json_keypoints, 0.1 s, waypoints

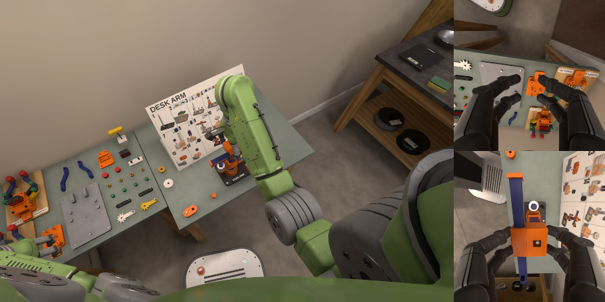R 463 -104 227, 0 -1 -100, 94 33 -1, 50, tips 18 -33 146, 18 33 146, -18 33 146, -18 -33 146. L 256 521 133, 16 8 -98, -45 89 0, 27, tips 18 21 146, 18 -22 146, -18 -22 146, -18 21 146. Base. Camera 97 -11 865, 48 -9 -87, -19 -98 0
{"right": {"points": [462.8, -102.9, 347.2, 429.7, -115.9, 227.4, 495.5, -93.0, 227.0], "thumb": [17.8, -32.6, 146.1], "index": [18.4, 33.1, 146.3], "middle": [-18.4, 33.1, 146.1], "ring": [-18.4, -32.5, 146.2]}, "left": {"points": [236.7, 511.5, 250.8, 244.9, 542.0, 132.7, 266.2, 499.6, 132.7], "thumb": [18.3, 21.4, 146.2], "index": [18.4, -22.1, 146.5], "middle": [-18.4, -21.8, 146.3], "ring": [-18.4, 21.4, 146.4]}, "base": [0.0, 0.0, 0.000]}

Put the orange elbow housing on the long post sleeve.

{"right": {"points": [463.7, -103.6, 339.4, 437.7, -112.7, 219.5, 488.8, -94.2, 219.3], "thumb": [17.6, -12.5, 140.2], "index": [19.4, 2.1, 136.4], "middle": [-17.4, 1.1, 135.1], "ring": [-17.4, -1.5, 135.2]}, "left": {"points": [236.6, 511.1, 251.0, 244.7, 541.6, 132.9, 266.1, 499.1, 132.9], "thumb": [18.3, 21.4, 146.1], "index": [18.4, -22.0, 146.5], "middle": [-18.4, -21.1, 146.0], "ring": [-18.4, 20.9, 146.0]}, "base": [0.1, 0.2, 0.000]}
